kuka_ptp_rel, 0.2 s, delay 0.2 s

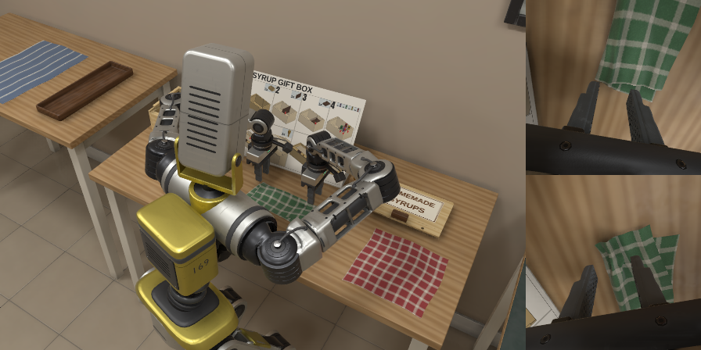R joints 103 9 -111 88 -76 71 -29, 432 10 66, 0 0 -100, -97 -25 0, 39. L joints 77 53 -80 118 83 -93 -11, 382 197 64, 0 0 -100, -97 -24 0, 33. Torso joints 348. Base. Camera -434 -689 1150, 50 54 -67, 73 -68 0

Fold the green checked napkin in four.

R: PTP_REL {A1 1.92, A2 1.75, A3 0.84, A4 4.82, A5 0.41, A6 0.31, A7 2.90}
R: GRIP(28.7)
L: PTP_REL {A1 0.92, A2 0.57, A3 1.16, A4 4.02, A5 1.81, A6 -1.35, A7 3.53}
L: GRIP(38.1)
